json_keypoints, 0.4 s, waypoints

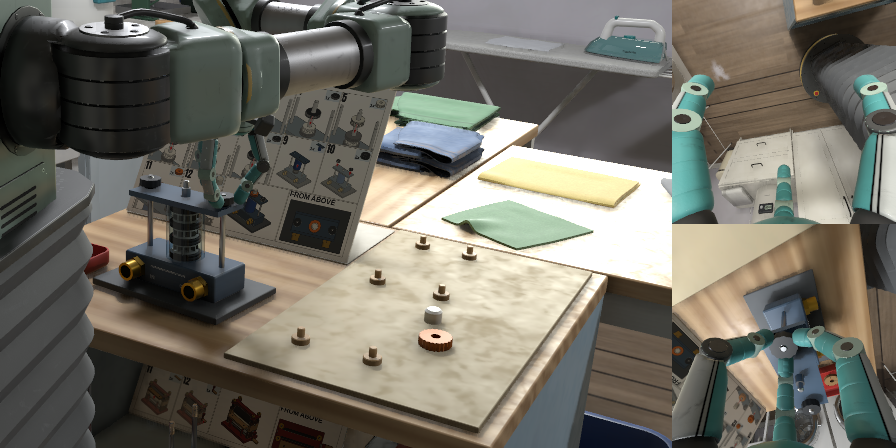R 492 -198 1018, 0 0 -100, -30 95 0, 24, tips 0 -21 147, 18 8 146, -16 12 146. L 360 275 1176, 0 0 -100, 0 -100 0, 142, tips 0 82 147, 71 -41 147, -71 -41 147. Base. Camera -762 -519 1429, 94 12 -33, 15 -99 7
{"right": {"points": [491.3, -197.2, 1138.0, 498.2, -218.7, 1018.1, 484.8, -176.7, 1017.9], "thumb": [0.0, -20.6, 146.7], "index": [18.0, 8.3, 146.0], "middle": [-15.9, 11.8, 146.4]}, "left": {"points": [359.9, 275.4, 1295.9, 359.7, 194.2, 1175.9, 359.7, 356.3, 1175.8], "thumb": [0.0, 82.0, 146.6], "index": [71.1, -41.0, 146.5], "middle": [-71.1, -41.0, 146.5]}, "base": [0.0, 0.0, 0.000]}

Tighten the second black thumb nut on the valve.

{"right": {"points": [492.0, -197.0, 1137.7, 500.7, -223.6, 1017.9, 483.8, -171.3, 1017.6], "thumb": [0.0, -26.8, 146.8], "index": [23.2, 12.1, 146.3], "middle": [-22.4, 14.3, 146.5]}, "left": {"points": [360.0, 275.2, 1295.9, 359.9, 194.2, 1175.9, 359.8, 356.3, 1175.8]}, "base": [0.0, 0.1, 0.000]}
